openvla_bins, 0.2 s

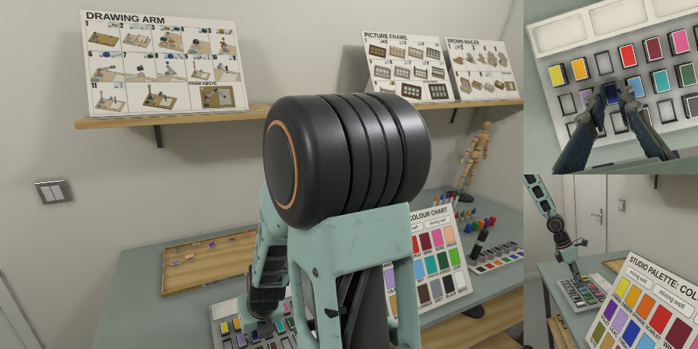R -19 422 620, -9 77 63, 95 -13 30, 18. Base. Camera 667, 0 -92 -39

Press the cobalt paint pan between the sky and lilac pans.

129 130 129 128 128 128 16 128 128 128
